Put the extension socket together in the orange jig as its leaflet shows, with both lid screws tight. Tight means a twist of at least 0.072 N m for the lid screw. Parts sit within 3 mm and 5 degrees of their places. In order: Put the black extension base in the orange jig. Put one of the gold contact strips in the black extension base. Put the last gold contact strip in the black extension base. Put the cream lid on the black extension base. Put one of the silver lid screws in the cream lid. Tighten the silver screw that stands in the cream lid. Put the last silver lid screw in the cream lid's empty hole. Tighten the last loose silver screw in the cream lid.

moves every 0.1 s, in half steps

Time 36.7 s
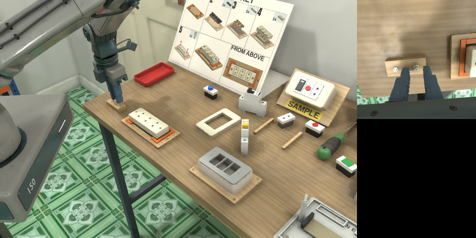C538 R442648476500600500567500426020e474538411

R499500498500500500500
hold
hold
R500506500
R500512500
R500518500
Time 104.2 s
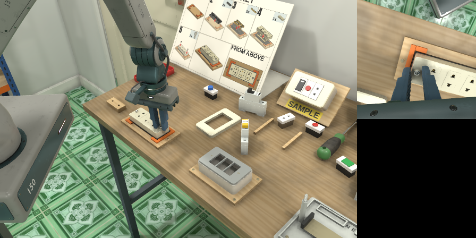C538 R478649438500600500406500533016e457511402

R497500499498384501500
R499500498498384501500
R500500500498382501500
R500500500500382500500
R499500498500382500500e519524454
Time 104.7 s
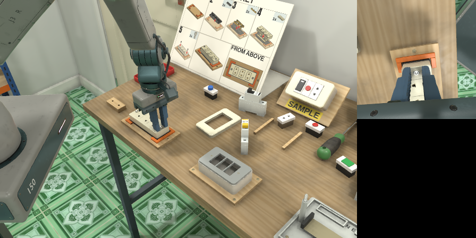C538 R478649438499600500429500430016e463516391

R499500498497382499500
R500500500497384499500
R500500500498384501500
R500500500498382501500e516528461
R500500500500382500500
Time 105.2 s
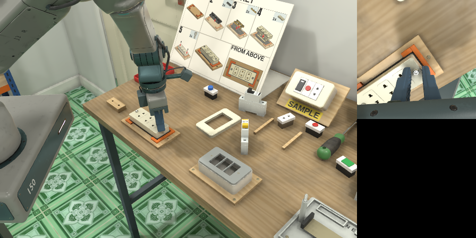C538 R478648438500600500532500405016e467523381

R500500500500390500484
R500500500500432500500
hold
R500502500500498500500
R500502500500508500500
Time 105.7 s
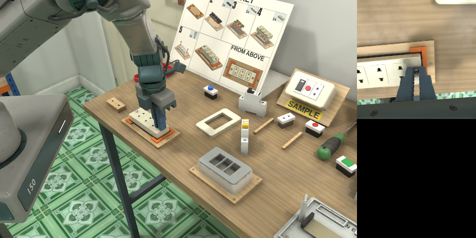C538 R478648438500600500567500426008e469526377

R500502500500550500500
R500502500500594500500e494482522
R500502500502614499500
R500502500502620499500
R499502498503620501500
